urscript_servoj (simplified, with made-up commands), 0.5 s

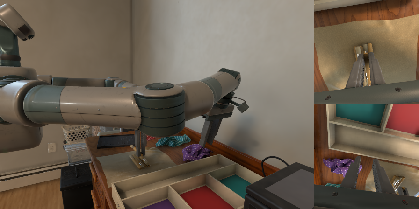R joints 92 52 -82 73 -77 93 -68, 685 -402 149, 0 28 -96, -100 0 0, 30. L joints 90 -8 -91 87 90 -86 1, 494 -207 67, -1 -5 -100, -100 7 1, 13. Torso joints 579. Base. Camera 158 -876 423, 52 84 -18, 85 -53 2
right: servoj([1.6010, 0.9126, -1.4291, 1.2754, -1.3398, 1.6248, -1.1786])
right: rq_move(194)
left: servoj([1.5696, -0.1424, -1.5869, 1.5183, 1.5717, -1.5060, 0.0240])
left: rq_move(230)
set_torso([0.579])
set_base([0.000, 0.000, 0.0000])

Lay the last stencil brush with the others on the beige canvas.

right: servoj([1.6067, 0.9364, -1.4370, 1.2690, -1.3506, 1.6402, -1.2082])
left: servoj([1.5567, -0.2009, -1.6204, 1.4598, 1.5568, -1.5173, 0.0260])
left: rq_move(255)
set_torso([0.581])
set_base([0.000, 0.000, -0.0002])
